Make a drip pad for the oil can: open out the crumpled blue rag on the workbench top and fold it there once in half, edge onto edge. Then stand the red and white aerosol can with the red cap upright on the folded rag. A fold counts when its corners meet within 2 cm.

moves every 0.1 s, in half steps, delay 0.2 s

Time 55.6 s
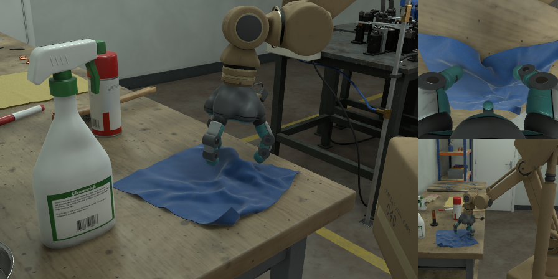C523 R513584436491599487543492410089t500445619i548528620m452528620e607475452

R500504500
hold
hold
R497500498t500496500i503502500m497502500
R492500497t500491500i507504500m494503500
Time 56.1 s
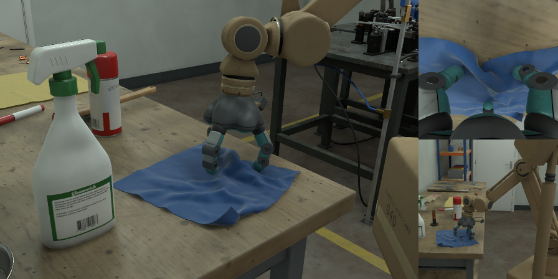C523 R514587436492599487543492410089t500445619i548528620m452528620e604476452

R490500496t500487500i511507500m491505500
R490500496t500484499i515509499m490506500
R492500495t500484499i517510498m489506500
R493500496t500490500i518510496m489506500
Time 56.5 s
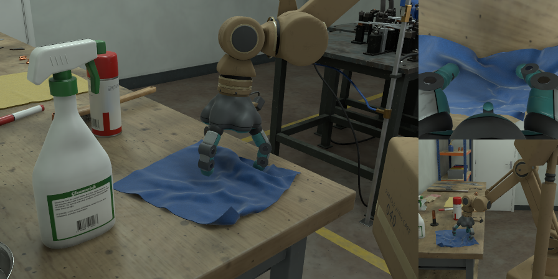C523 R512587435492599487543492410105t500435620i554531620m446531620e603477452

R492500497t500492500i513507497m489506499
R492498497i504502500
R492498495i498499502
R492498495m498501500
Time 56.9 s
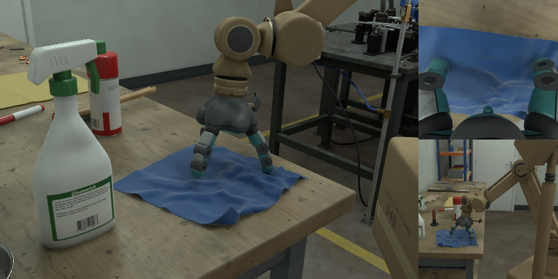C523 R510587434491599487543492410133t500421619i573542617m433539620e602478451

R492498497
R492498497
hold
R498500499
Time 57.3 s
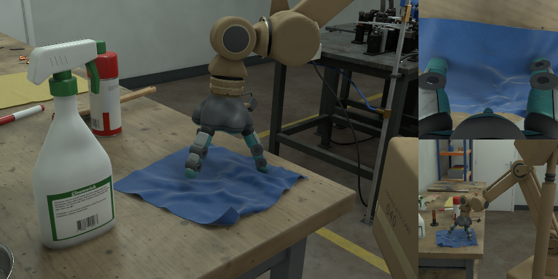C523 R508587434491599487543492410133t500420619i570541619m430540619e601478451

hold
hold
R501474498t500504500i496498500m504498500
R502450494t500508500i493496500m507496500
R506450480t500511500i491495500m509495500
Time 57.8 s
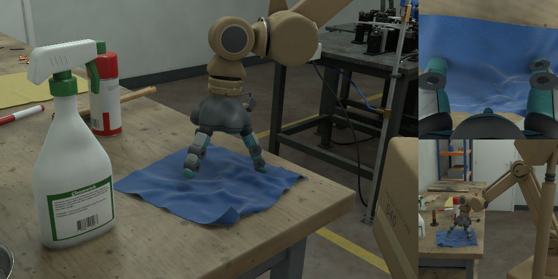C523 R508586433491599487543492410133t500420619i570540619m430540619e601478451

R507462462t500511500i491495500m509495500
R507474448t500511500i490495500m509495500
R508480443t500511500i490494500m509495500
R506488464t500512500i490494500m509495500
